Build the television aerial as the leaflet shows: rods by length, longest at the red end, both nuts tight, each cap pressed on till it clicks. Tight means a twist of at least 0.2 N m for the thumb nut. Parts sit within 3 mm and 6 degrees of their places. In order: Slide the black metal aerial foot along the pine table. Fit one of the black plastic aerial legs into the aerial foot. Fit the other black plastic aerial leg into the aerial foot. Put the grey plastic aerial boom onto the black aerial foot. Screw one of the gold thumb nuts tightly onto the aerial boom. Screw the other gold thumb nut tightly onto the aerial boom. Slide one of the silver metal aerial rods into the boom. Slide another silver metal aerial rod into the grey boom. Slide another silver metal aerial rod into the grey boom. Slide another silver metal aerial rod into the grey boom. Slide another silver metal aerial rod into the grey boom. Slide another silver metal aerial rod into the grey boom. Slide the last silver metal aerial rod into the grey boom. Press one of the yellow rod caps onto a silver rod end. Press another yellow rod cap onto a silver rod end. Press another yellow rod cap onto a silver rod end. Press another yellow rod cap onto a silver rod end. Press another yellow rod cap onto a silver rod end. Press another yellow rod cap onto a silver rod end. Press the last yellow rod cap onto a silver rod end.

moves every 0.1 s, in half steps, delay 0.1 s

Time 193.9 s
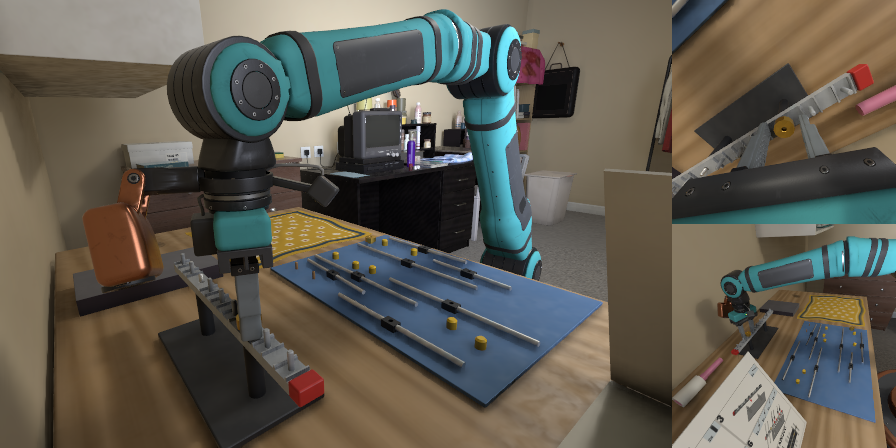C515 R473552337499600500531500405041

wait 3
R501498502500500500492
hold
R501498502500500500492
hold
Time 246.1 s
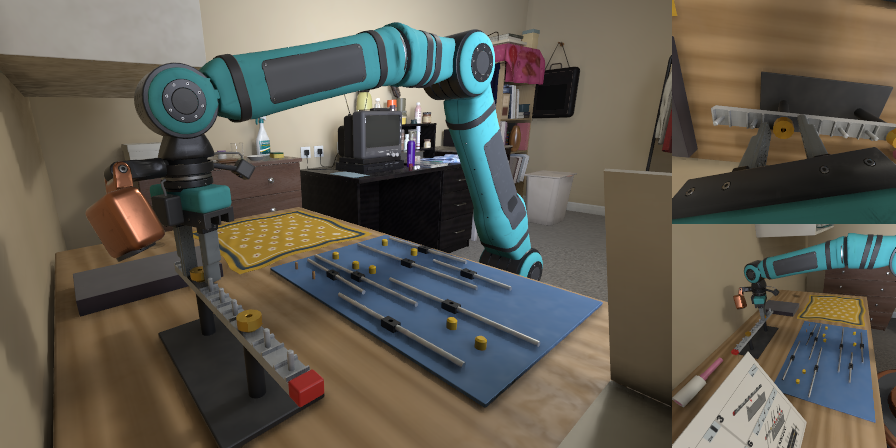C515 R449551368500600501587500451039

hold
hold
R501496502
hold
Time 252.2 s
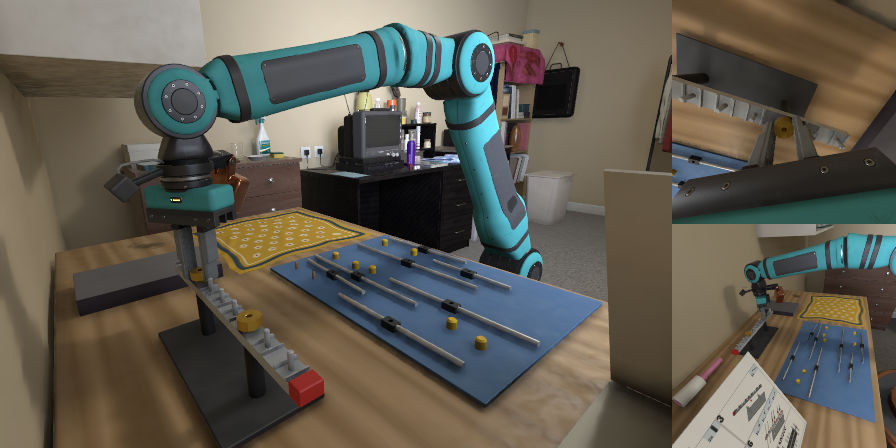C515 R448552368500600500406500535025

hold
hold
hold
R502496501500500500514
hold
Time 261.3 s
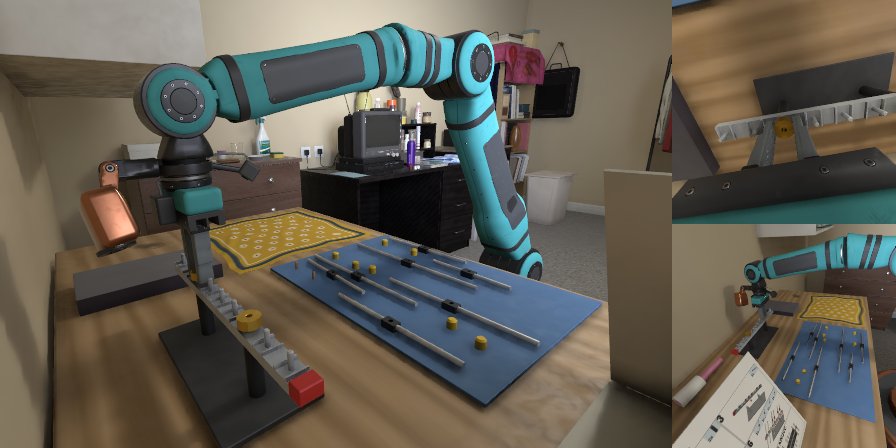C515 R449551368501600500559500419025

R502496499500616500500
R502496499500614500500
R502496499500616500500
R502496499502616499500
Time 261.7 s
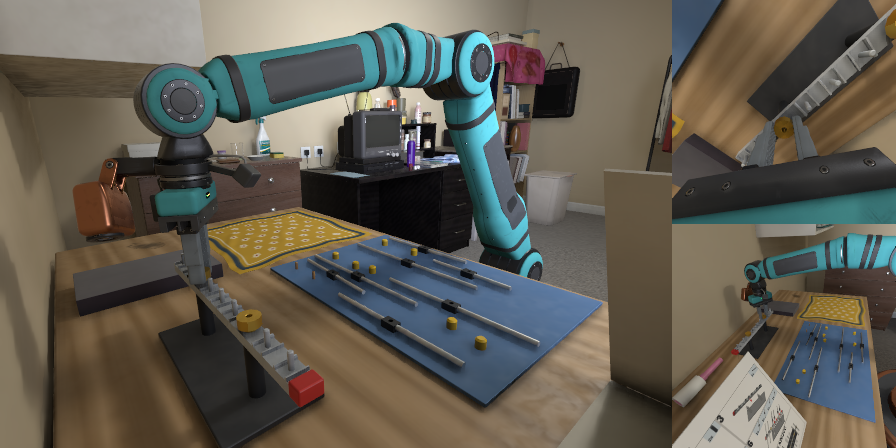C515 R449551368501600500503500400025

R502496501502616499500
R502496501502614499500
R502496501501614502500
R502496501501614502500
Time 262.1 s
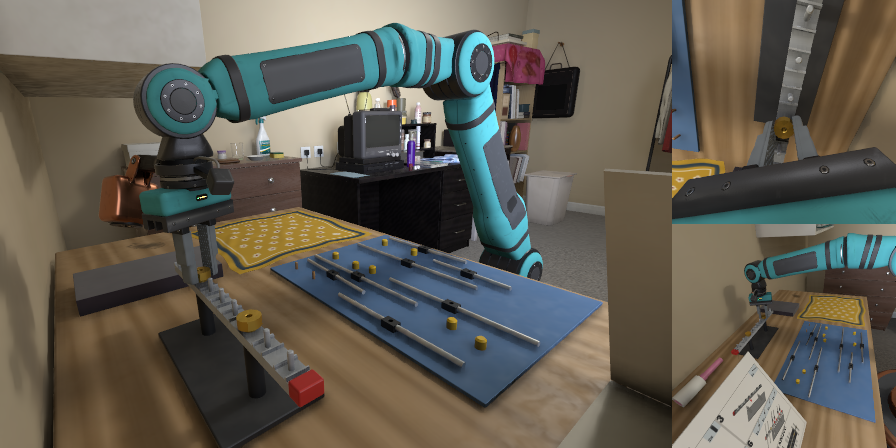C515 R449551368501600500446500416025

R502496501502616499500
R502496501502616499500
R502496501502616499500
R502498501500616500500
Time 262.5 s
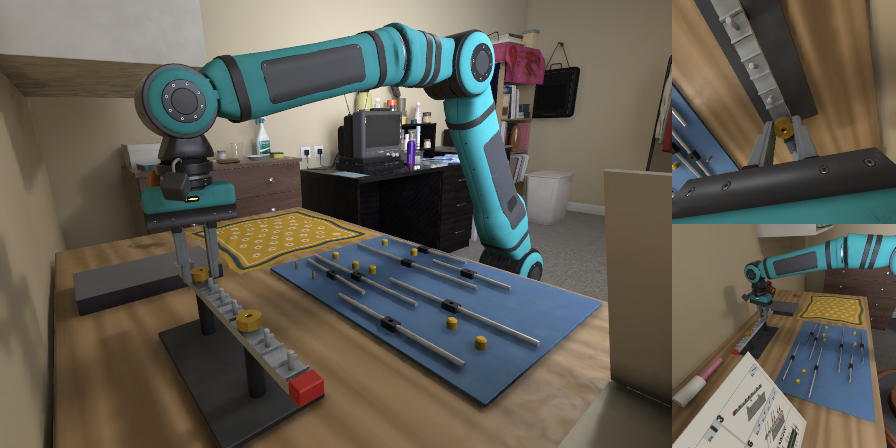C515 R448551368500600499408500460025

R502498501500616500500
R502498499500606500500
R502496499502576499500
hold
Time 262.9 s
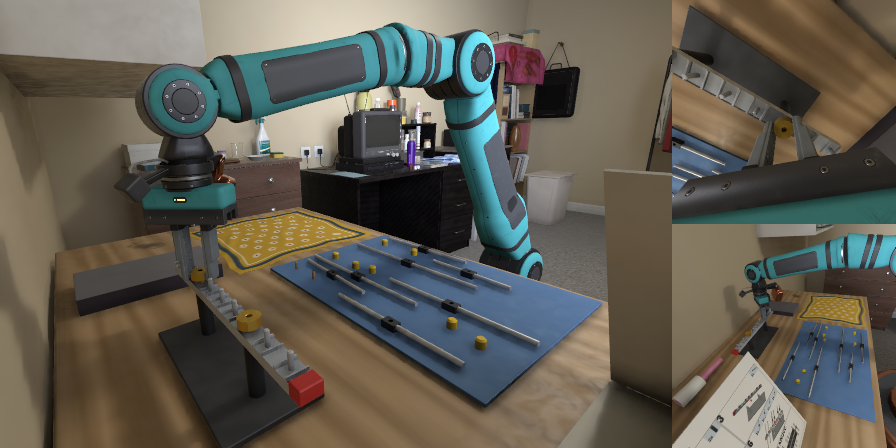C515 R448551368500600499402500519025

hold
hold
hold
hold
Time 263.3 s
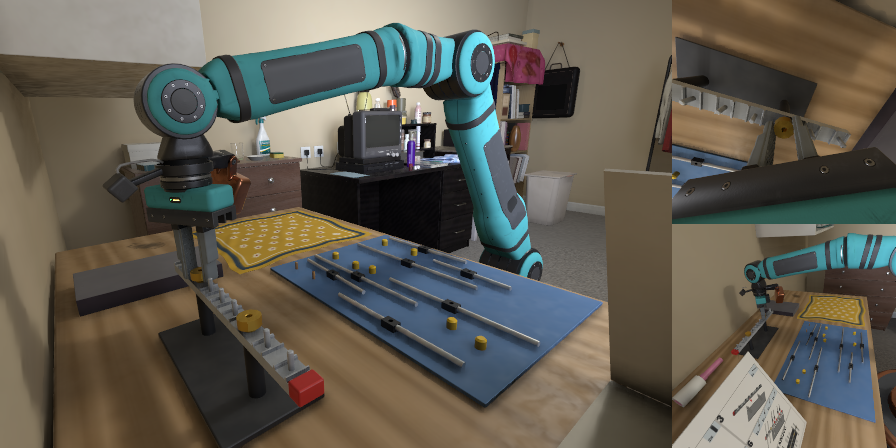C515 R448552368500600500407500537025

R502496499500500500514
hold
hold
R502498501
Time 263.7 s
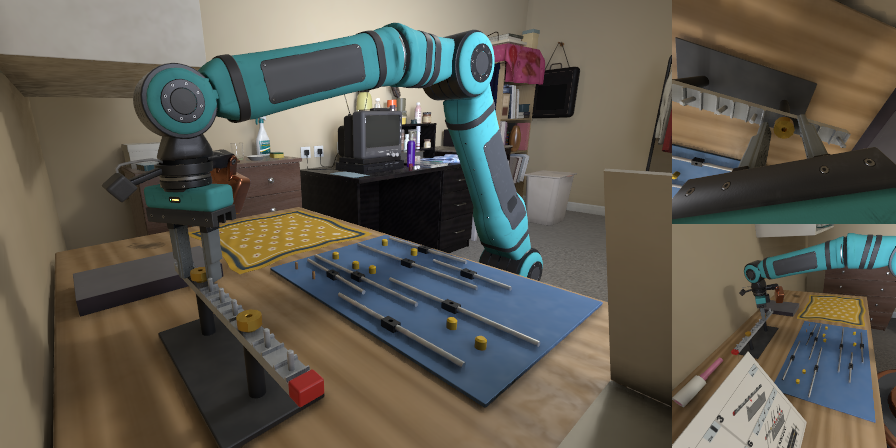C515 R448551368500600500407500537039

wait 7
R504496499500492500500
R504496499500470500500
R504496501500444500500
R502496501500424500500
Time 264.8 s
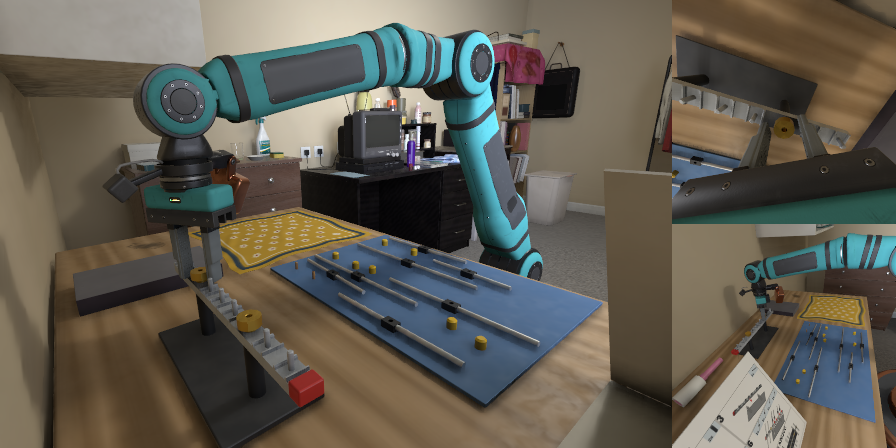C515 R449551368500600500406500533039

R502498501500414500500
R502498499500412500500
R502498499498412501500
R502496499498412501500
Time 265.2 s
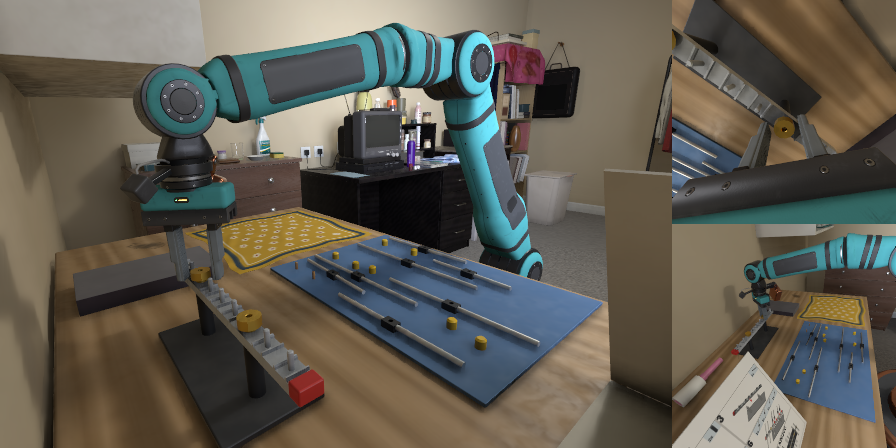C515 R448552368501600500400501493039

R502496501498410501500
R502496501500410500500
R502496501501410502500
R502496501501410502500
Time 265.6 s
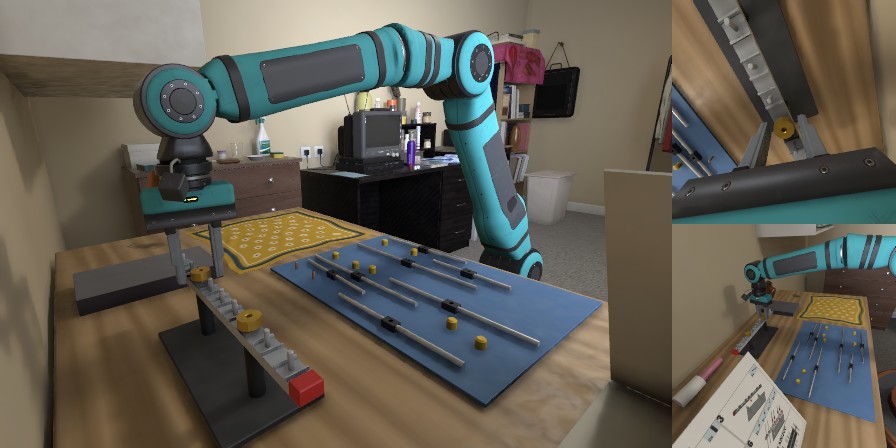C515 R448552368501600500414501449039

R502496501498410501500
R502496501500412500500
R502498501500412500500
R502498499500412500500
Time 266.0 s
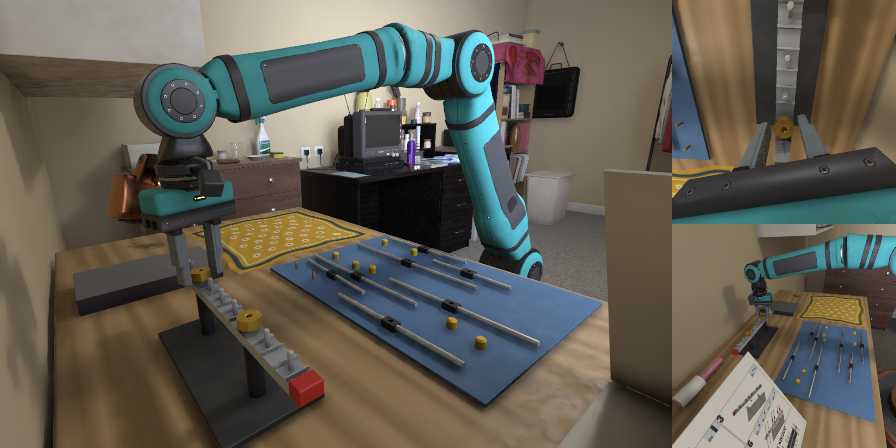C515 R448551368501600500446500416039

R502498499498410501500
R502496499498410501500
R502496501498410501500
R502496501500410500500
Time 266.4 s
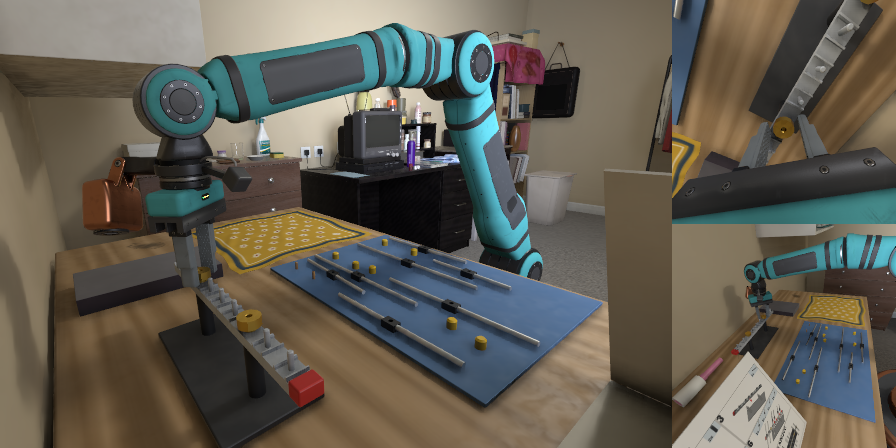C515 R448552368501600500489500401039

R502496501500410500500
R502498501500412500500
R502498499500412500500
R502496501500412500500
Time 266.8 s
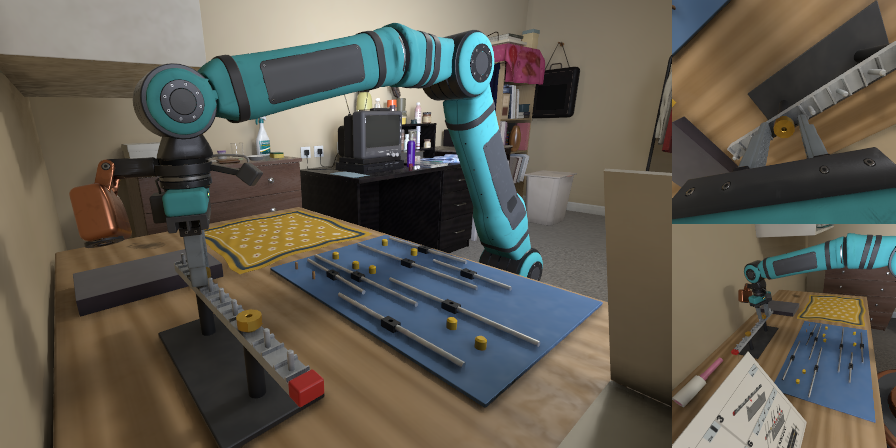C515 R449552368501600501535500406039

R502496499500410500500
R502496501500410500500
R504496499500410500500
R504498501500418500500
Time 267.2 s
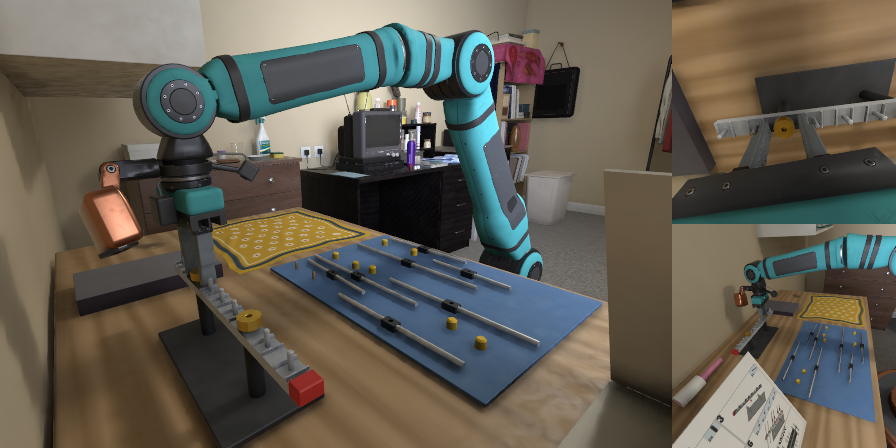C515 R449551368500600501573500432039

R504496499500442500500
R502498501
hold
hold
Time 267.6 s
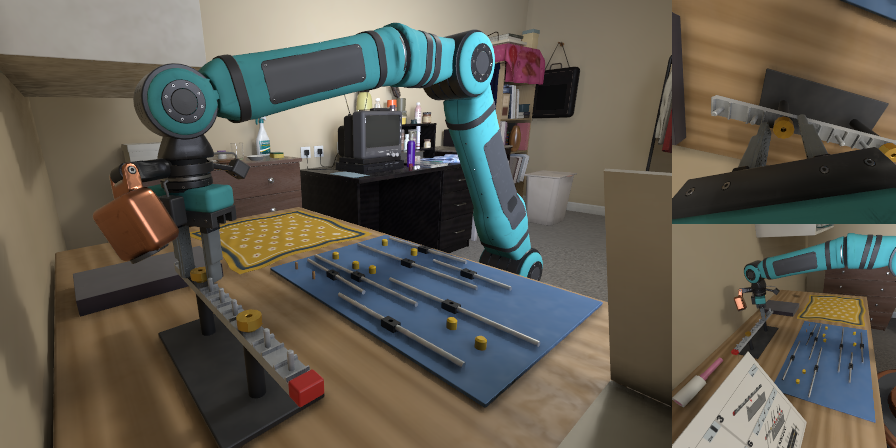C515 R449551368500600501592500461039

hold
R502496499
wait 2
R502496499500500500497
hold
R502496501500500500497
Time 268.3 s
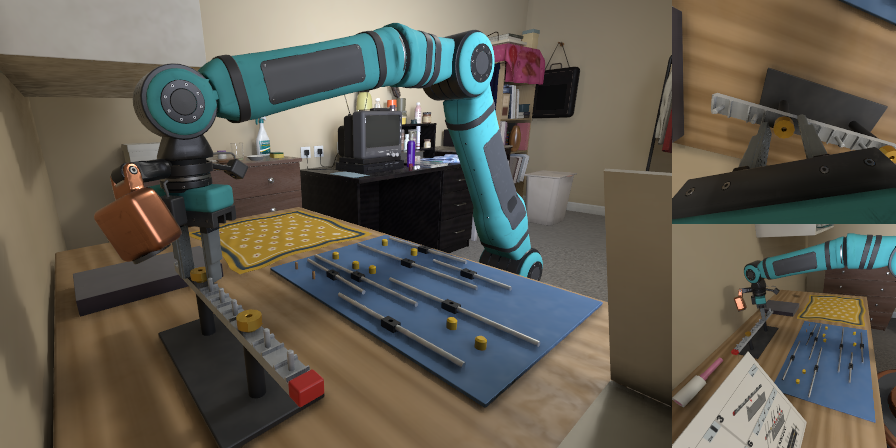C515 R449552368500600501593500463036

hold
R502496501500500500497
hold
R502498499500500500497
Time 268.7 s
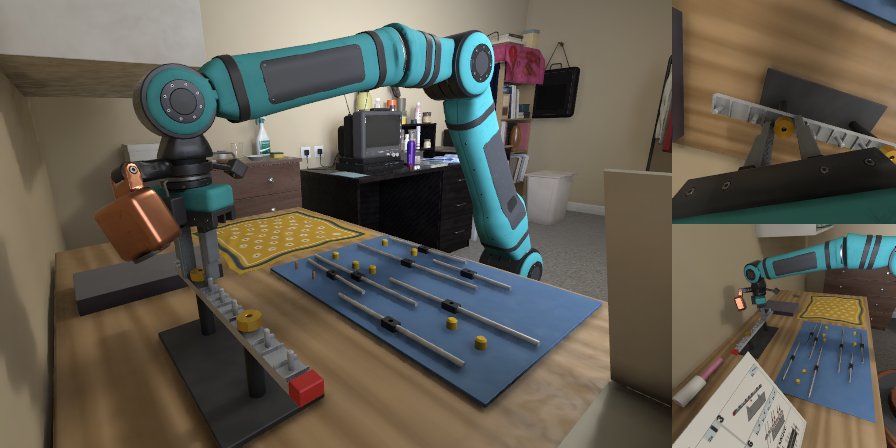C515 R449551368500600501593500463030

hold
R502498499498500501497
hold
R502496501500500500497
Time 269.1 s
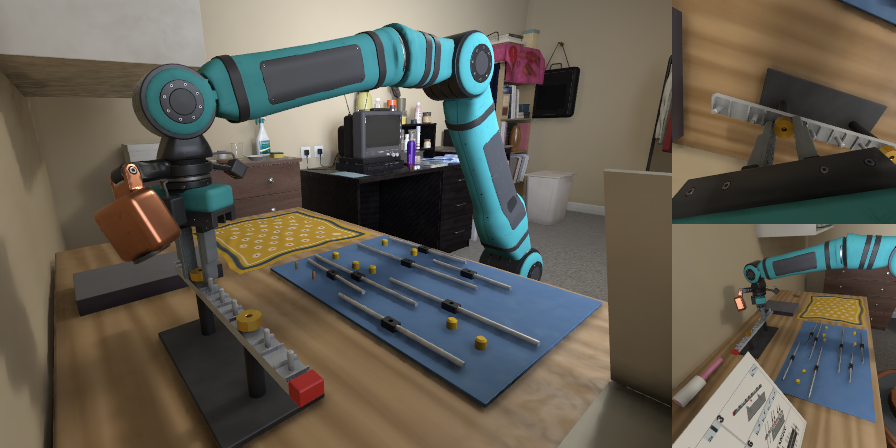C515 R449552368501600501593500463025

R502496501500500500500
hold
hold
R502496501500500500497
hold
hold
hold
hold
R502496499
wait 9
R502496501500510500500
R504496501500540500500
R504496501500572500500
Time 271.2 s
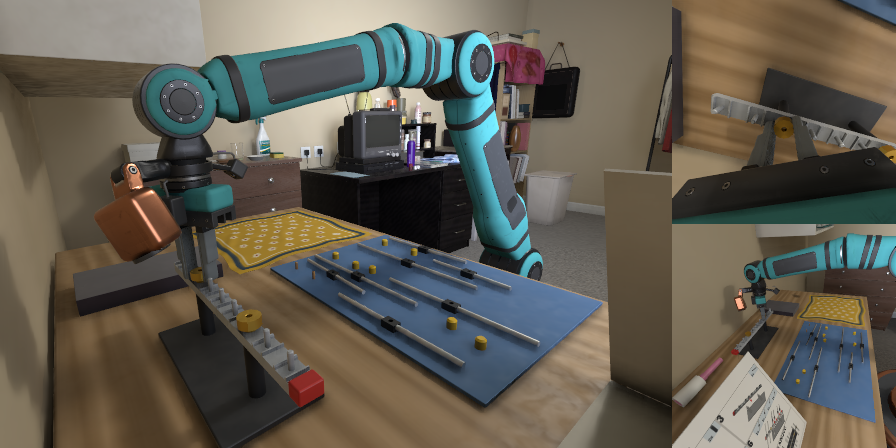C515 R449552368501600501593500463025

R504496501500596500500
R502496501500608500500
R502496501501614502500
R502496501501616502500
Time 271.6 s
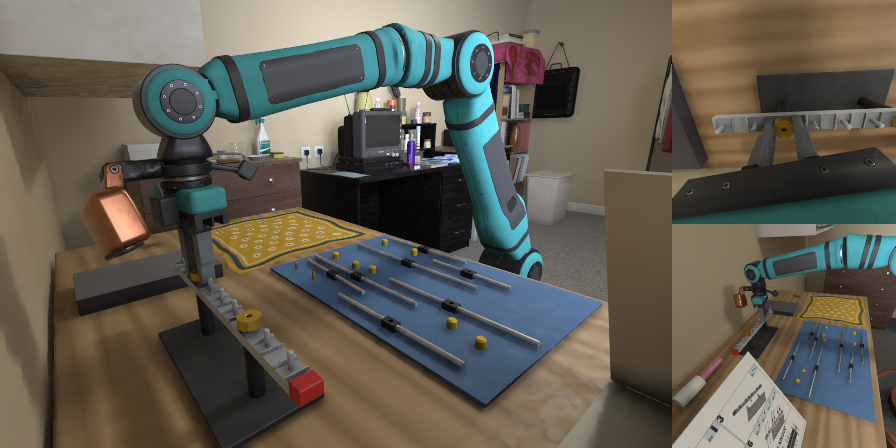C515 R449552368501600500570500429025

R502496499501616502500
R502496499500616500500
R502496499500614500500
R502496499500614500500
